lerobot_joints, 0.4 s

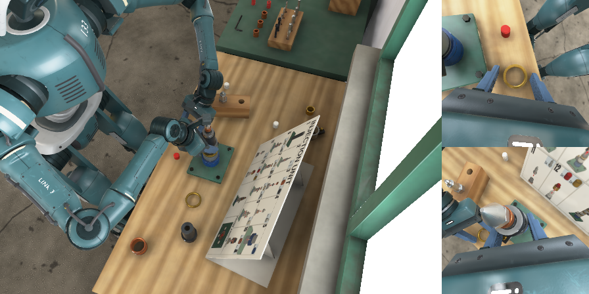R joints 64 24 -87 110 -136 62 39, 427 57 122, 35 46 -82, 79 -61 0, 48. L joints 58 55 -96 108 -82 50 -73, 315 132 19, -23 -53 -82, -91 41 0, 66. Torso joints 405. Base. Camera 682 -443 1032, -20 47 -86, 93 36 -2
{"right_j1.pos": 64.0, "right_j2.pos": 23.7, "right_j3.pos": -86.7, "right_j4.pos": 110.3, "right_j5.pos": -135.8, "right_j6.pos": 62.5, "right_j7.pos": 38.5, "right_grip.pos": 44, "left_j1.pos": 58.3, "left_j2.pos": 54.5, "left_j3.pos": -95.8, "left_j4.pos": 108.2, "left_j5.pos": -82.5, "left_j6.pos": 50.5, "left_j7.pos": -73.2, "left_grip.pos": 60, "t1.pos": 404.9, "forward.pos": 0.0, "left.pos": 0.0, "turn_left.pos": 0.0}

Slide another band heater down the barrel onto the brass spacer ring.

{"right_j1.pos": 62.8, "right_j2.pos": 23.5, "right_j3.pos": -87.4, "right_j4.pos": 109.2, "right_j5.pos": -137.2, "right_j6.pos": 61.3, "right_j7.pos": 38.3, "right_grip.pos": 35, "left_j1.pos": 58.3, "left_j2.pos": 54.5, "left_j3.pos": -95.7, "left_j4.pos": 108.2, "left_j5.pos": -82.4, "left_j6.pos": 50.5, "left_j7.pos": -73.2, "left_grip.pos": 60, "t1.pos": 404.9, "forward.pos": -0.2, "left.pos": -0.1, "turn_left.pos": 0.0}
